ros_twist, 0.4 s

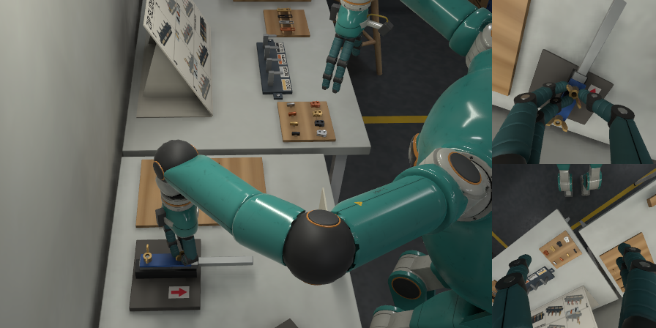R 368 -53 242, 0 0 -100, 0 100 0, 126, tips 0 -75 146, 12 74 147, -12 74 147. L 480 426 72, 0 0 -100, -81 59 0, 10, tips 0 15 145, 12 -16 146, -12 -8 146. Camera 79 996 971, 32 -65 -69, -88 -47 3

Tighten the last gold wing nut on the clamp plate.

right_twist: {linear: {x: 0.000, y: 0.000, z: 0.000}, angular: {x: 0.00, y: 0.00, z: 0.00}}
right_gripper: {position: 0.126}
right_thumb: {thumb_x: 0.000, thumb_y: 0.000, thumb_z: 0.000}
right_index: {index_x: 0.000, index_y: 0.000, index_z: 0.000}
right_middle: {middle_x: 0.000, middle_y: 0.000, middle_z: 0.000}
left_twist: {linear: {x: -0.002, y: -0.001, z: -0.002}, angular: {x: 0.00, y: 0.00, z: -0.89}}
left_gripper: {position: 0.000}
left_thumb: {thumb_x: 0.000, thumb_y: -0.007, thumb_z: -0.005}
left_index: {index_x: 0.000, index_y: 0.006, index_z: -0.003}
left_middle: {middle_x: 0.000, middle_y: 0.005, middle_z: -0.001}
